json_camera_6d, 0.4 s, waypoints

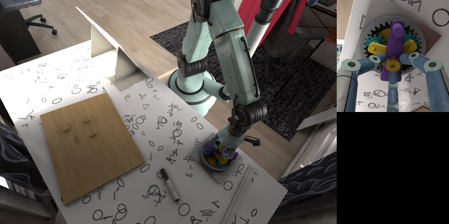R 217 149 751, -9 59 80, -75 49 -45, 29, tips 0 -23 147, 19 11 147, -19 11 147. Base. Camera 753, 9 -59 -80
{"arm": {"position": [0.217, 0.149, 0.751], "rotation": [0.659, 0.641, -0.395, -0.747, 0.494, -0.445], "gripper": 0.029, "thumb": [0.000, -0.023, 0.147], "index": [0.019, 0.011, 0.147], "middle": [-0.019, 0.011, 0.147]}, "base": [0.000, 0.000, 0.000]}

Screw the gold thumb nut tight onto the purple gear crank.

{"arm": {"position": [0.217, 0.149, 0.751], "rotation": [0.936, 0.327, -0.133, -0.341, 0.739, -0.580], "gripper": 0.029, "thumb": [0.000, -0.023, 0.147], "index": [0.020, 0.011, 0.146], "middle": [-0.019, 0.012, 0.147]}, "base": [0.000, 0.000, 0.000]}
